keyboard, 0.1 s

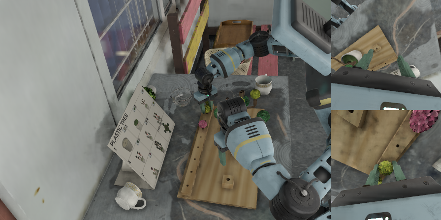R 56 1102 1302, 0 100 0, -87 0 -49, 36. L 104 863 757, -1 100 0, -87 -1 -49, 68. Base. Camera 1164, -9 63 77, 99 14 0

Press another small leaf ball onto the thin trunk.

R> r9 x11
